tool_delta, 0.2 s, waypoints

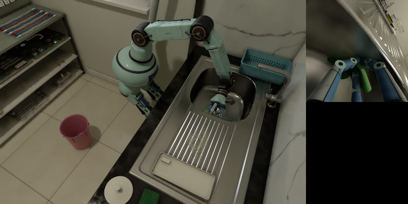R 329 942 656, -42 44 -80, -91 -28 32, 6, tips 0 -1 146, 1 16 145, -15 5 140. Base. Camera 1714, -1 77 64, 100 1 0

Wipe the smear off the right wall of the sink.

R490529503499500500509t500523484i480473478m515496492 B500500500
